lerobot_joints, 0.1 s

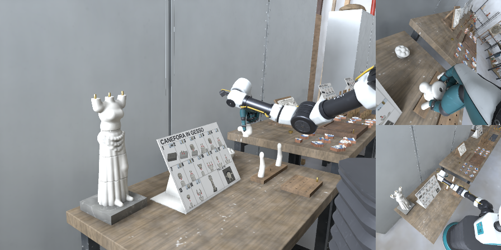R joints 39 47 59 -1 -103 81, 387 -702 252, -3 1 -100, -40 -92 0, 23, tips 14 20 124, 15 70 125, 7 45 62, -10 43 56, -22 41 51. Torso joints 358. Base. Camera 438 736 585, 16 -96 -22, -99 -16 1
{"j1.pos": 38.7, "j2.pos": 47.0, "j3.pos": 58.9, "j4.pos": -1.4, "j5.pos": -102.6, "j6.pos": 81.2, "grip.pos": 24, "thumb_x.pos": 14.2, "thumb_y.pos": 19.9, "thumb_z.pos": 124.2, "index_x.pos": 14.9, "index_y.pos": 70.1, "index_z.pos": 125.4, "middle_x.pos": 6.6, "middle_y.pos": 45.3, "middle_z.pos": 62.3, "ring_x.pos": -10.0, "ring_y.pos": 42.9, "ring_z.pos": 55.8, "little_x.pos": -21.7, "little_y.pos": 41.4, "little_z.pos": 50.9, "t1.pos": 357.7, "forward.pos": 0.0, "left.pos": 0.0, "turn_left.pos": 0.0}

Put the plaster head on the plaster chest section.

{"j1.pos": 47.3, "j2.pos": 42.9, "j3.pos": 59.2, "j4.pos": -8.2, "j5.pos": -105.9, "j6.pos": 74.4, "grip.pos": 8, "thumb_x.pos": 15.5, "thumb_y.pos": 36.9, "thumb_z.pos": 120.7, "index_x.pos": 17.1, "index_y.pos": 53.1, "index_z.pos": 121.2, "middle_x.pos": 6.6, "middle_y.pos": 44.5, "middle_z.pos": 62.8, "ring_x.pos": -10.2, "ring_y.pos": 43.2, "ring_z.pos": 55.6, "little_x.pos": -21.3, "little_y.pos": 41.4, "little_z.pos": 50.9, "t1.pos": 357.8, "forward.pos": 0.0, "left.pos": 0.0, "turn_left.pos": 0.0}
